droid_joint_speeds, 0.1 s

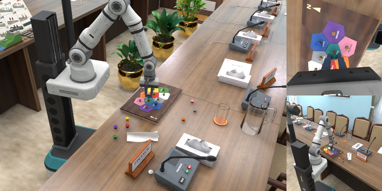R joints -2 32 126 0 22 -95, 481 19 65, 0 0 -100, -99 -12 0, 21. Torso joints 486. Base. Camera 778 -1368 1105, -19 78 -59, 97 25 3

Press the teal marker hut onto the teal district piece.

[0.00, 0.01, 0.00, 0.00, -0.01, 0.00, 1.00, 0.000, 0.000, 0.000, 0.00]
